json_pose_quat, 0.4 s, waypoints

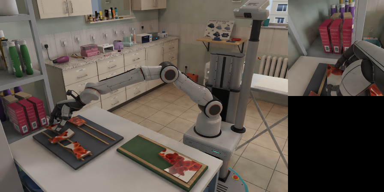R 712 -623 57, 63 -9 -77, -14 -99 0, 34, tips 22 29 176, 21 105 178, 9 64 89, -15 60 80, -31 59 72. Base. Camera 1244 386 686, -73 -55 -41, -59 81 -2
{"arm": {"position": [0.712, -0.623, 0.057], "rotation": [0.025, 0.939, -0.066, 0.336], "gripper": 0.034, "thumb": [0.022, 0.029, 0.176], "index": [0.021, 0.105, 0.178], "middle": [0.009, 0.064, 0.089], "ring": [-0.015, 0.060, 0.080], "little": [-0.031, 0.059, 0.072]}, "base": [0.000, 0.000, 0.000]}

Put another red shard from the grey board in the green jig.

{"arm": {"position": [0.685, -0.528, 0.074], "rotation": [0.064, 0.925, -0.180, 0.327], "gripper": 0.019, "thumb": [0.024, 0.052, 0.171], "index": [0.024, 0.079, 0.172], "ring": [-0.015, 0.062, 0.079], "little": [-0.030, 0.059, 0.072]}, "base": [0.000, 0.000, -0.001]}
